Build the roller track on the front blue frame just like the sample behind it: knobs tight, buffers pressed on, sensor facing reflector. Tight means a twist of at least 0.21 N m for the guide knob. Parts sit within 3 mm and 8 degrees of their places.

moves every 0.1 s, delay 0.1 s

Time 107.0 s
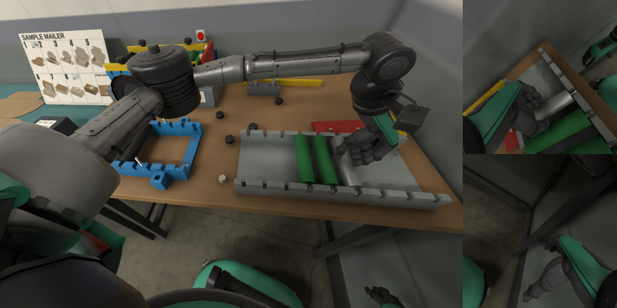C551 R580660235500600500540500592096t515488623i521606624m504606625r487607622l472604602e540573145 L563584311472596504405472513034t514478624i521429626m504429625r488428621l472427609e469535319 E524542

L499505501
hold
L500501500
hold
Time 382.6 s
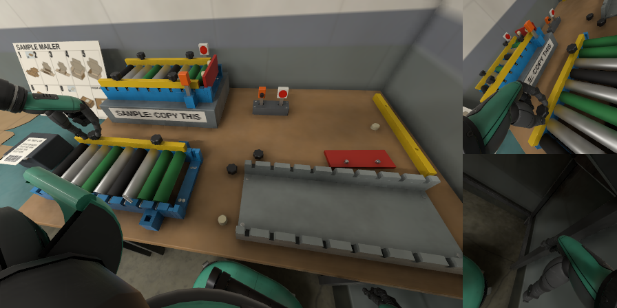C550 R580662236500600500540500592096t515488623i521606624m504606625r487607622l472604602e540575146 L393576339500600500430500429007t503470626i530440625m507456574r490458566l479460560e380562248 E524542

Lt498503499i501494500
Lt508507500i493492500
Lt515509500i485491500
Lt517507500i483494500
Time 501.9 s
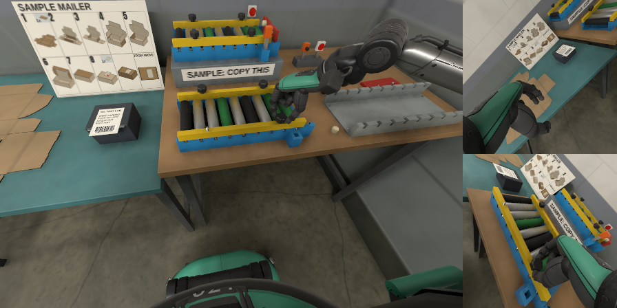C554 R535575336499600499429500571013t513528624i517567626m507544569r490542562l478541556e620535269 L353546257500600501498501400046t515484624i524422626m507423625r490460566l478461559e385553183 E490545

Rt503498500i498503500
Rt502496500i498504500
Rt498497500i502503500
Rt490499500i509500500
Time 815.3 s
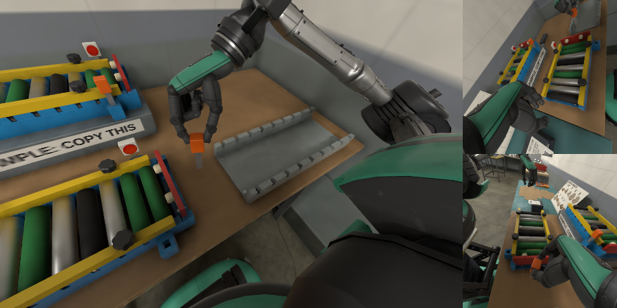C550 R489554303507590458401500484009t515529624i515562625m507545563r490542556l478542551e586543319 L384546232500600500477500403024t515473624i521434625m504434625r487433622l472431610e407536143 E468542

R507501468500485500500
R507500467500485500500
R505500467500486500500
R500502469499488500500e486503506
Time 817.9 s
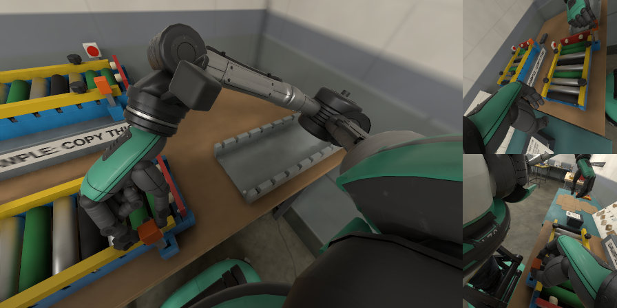C550 R476563269522590464415500447009t516530624i517562626m507545563r490543556l478542550e557552327 L384546232500600500477500403024t515473624i521434625m504434625r487433622l472431610e407536142 E468542

hold
R501501500500501500500
R501502500500502500500
R501502500500502500500
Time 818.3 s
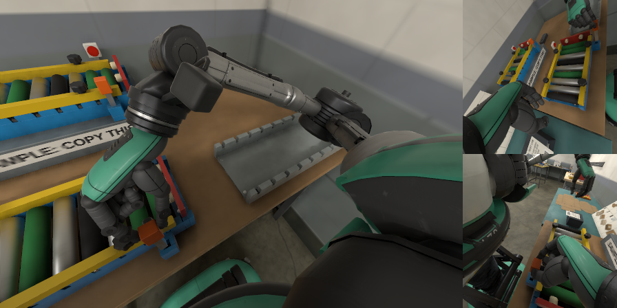C550 R476564269522590463414500448009t516530624i517562626m507545563r490543556l478542550e558552327 L384546232500600500477500403024t515473624i521434625m504434625r487433622l472431610e407536142 E468542

R501503500501502499500
R501503501501502499500
R501503501501502500500
R501503500501502500500e505496501
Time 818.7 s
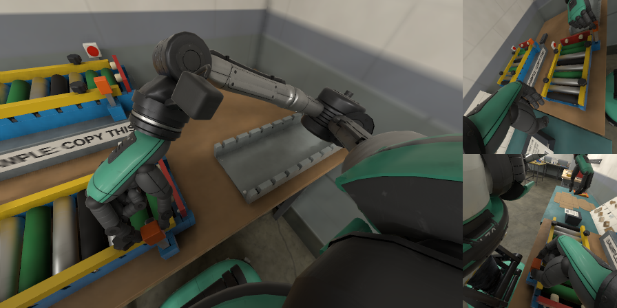C550 R476565269522591464413501451009t516530624i517562626m507545563r490543556l478542550e559552326 L384546232500600500477500403024t515473624i521434625m504434625r487433622l472431610e407536142 E468542

R501502500501502500500
R501501501
R501501501500501500500
hold
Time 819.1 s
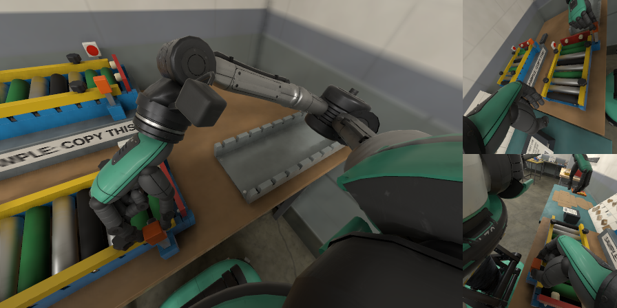C550 R476566269521591464412502453009t516530624i517562626m507545563r490543556l478542550e561551326 L384546232500600500477500403024t515473624i521434625m504434625r487433622l472431610e407536142 E468542

hold
R500500500
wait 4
R500500500
R499501500
hold
R499500500
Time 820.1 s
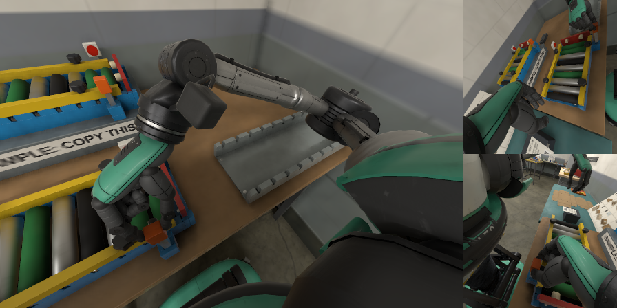C550 R476566269521591464411502454009t516530624i517562626m507545563r490543556l478542550e561551326 L384546232500600500477500403024t515473624i521434625m504434625r487433622l472431610e407536143 E468542

R499500500
R499501500
hold
hold
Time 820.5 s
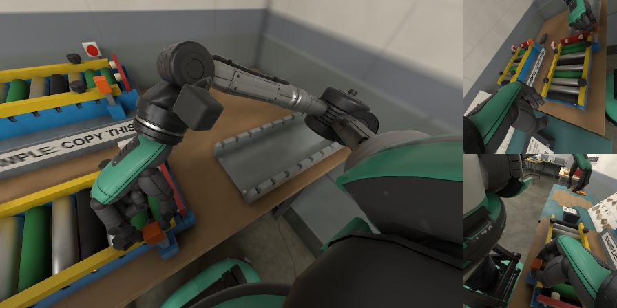C550 R476567269521591464411502454009t516530624i517562626m507545563r490543556l478542550e561552326 L384546232500600500477500403024t515473624i521434625m504434625r487433622l472431610e407536143 E468542

R500499500
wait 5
R500500500500499500500
R500501500
R500501500500499500500
R500501500
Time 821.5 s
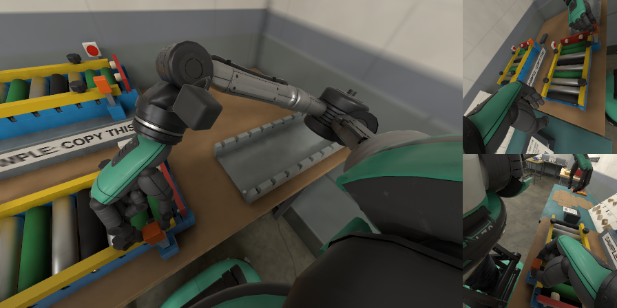C550 R476567269521591464412502453009t516530624i517562626m507545563r490543556l478542550e560552326 L384546232500600500477500403024t515473624i521434625m504434625r487433622l472431610e407536142 E468542

R501501500
R500501500
R500501500
R500501500t505524491i502479492
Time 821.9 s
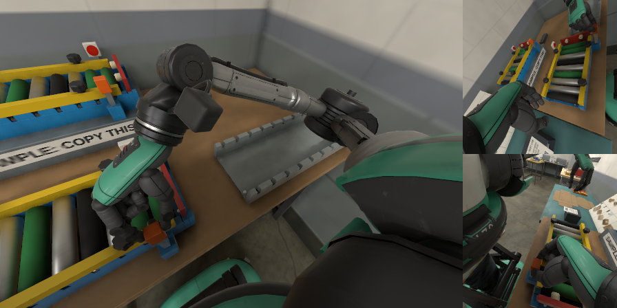C550 R476568270521591464412502452009t516530624i517562626m507545563r490543556l478542550e560552326 L384546232500600500477500403024t515473624i521434625m504434625r487433622l472431610e407536143 E468542

R501501499
hold
R501501500
Rt502523492
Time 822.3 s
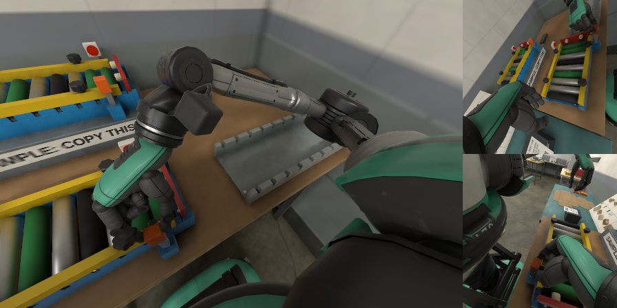C550 R476568269521591464412502452009t518530624i516562625m507545563r490543556l478542550e561552326 L384546232500600500477500403024t515473624i521434625m504434625r487433622l472431610e407536143 E468542

R500501500
R500500500
hold
hold
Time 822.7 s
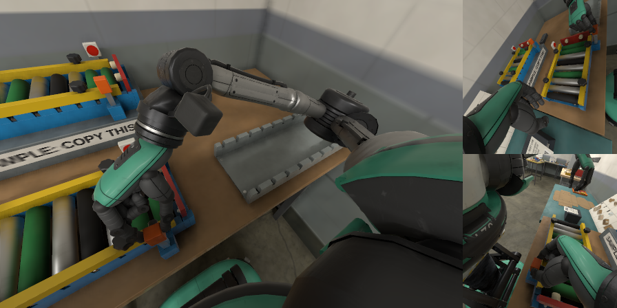C550 R476568269521591464412502452009t517530624i516563626m507545563r490543556l478542550e561552326 L384546232500600500477500403024t515473624i521434625m504434625r487433622l472431610e407536142 E468542

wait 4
R501499500500499499500
hold
R501499500500499500500
R501499501500498501500
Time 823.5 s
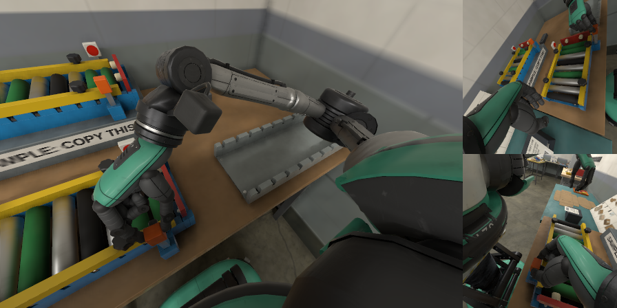C550 R476568269522591464413502452009t517530624i516563626m507545563r490543556l478542550e560552326 L384546232500600500477500403024t515473624i521434625m504434625r487433622l472431610e407536143 E468542

R502499501500498501500
R502500500500498500500t501523492
R501501500
hold
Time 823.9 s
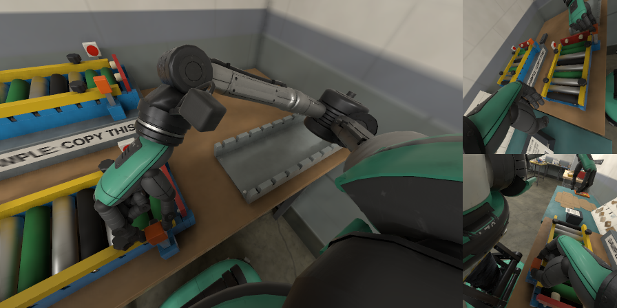C550 R476568269522591465414501449009t517530624i516563626m507545563r490543556l478542550e560553326 L384546232500600500477500403024t515473624i521434625m504434625r487433622l472431610e407536143 E468542

R500501500
R500501500
R500501500
R501501500
